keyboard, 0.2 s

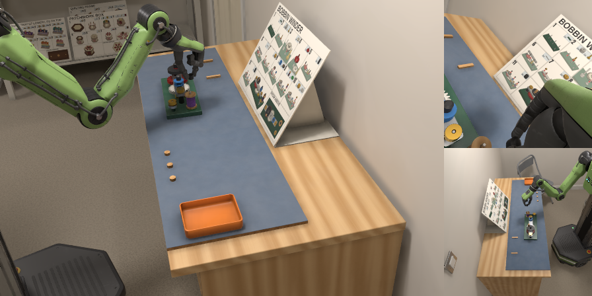R -133 628 1351, 0 100 0, 80 0 61, 4, tips 15 33 124, 16 58 125, 7 45 63, -10 43 56. Base. Camera 780, -4 55 83, 100 6 0

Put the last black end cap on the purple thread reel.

> s1 x4 B 0 0 2.0
